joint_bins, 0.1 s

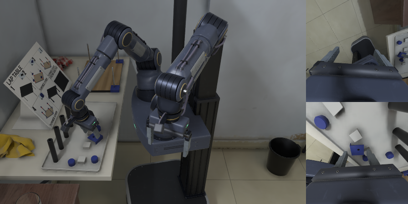R joints -59 65 -26 80 9 69 -9, 377 100 60, -19 -20 -96, 72 -69 0, 59. L joints 34 -29 -17 113 -21 80 2, 124 449 268, 0 0 -100, 78 -62 0, 110. Torso joints 506. Base. Camera 303 1082 918, -16 -79 -59, -98 20 0

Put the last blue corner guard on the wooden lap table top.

129 130 129 130 128 123 127 137 128 128 128 128 128 128 128 255 128 128 128 128
